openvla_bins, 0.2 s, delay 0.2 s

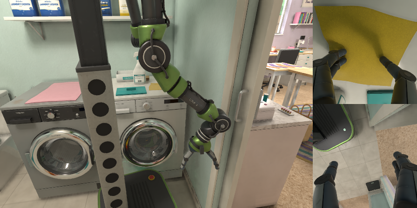R 190 271 738, 9 91 40, 100 -8 -5, 126, tips 0 -75 146, 12 74 147, -12 74 147. L 46 -163 1378, 2 91 41, 2 41 -91, 77, tips 0 44 146, 12 -50 147, -12 -51 147. Base. Camera 1282, -2 -91 -41

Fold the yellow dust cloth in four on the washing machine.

128 128 128 128 128 128 255 128 128 128 128 128 128 128 128 128 128 125 127 128 128 128 143 128 128 128 128 128 128 128 128 128 128 128 128
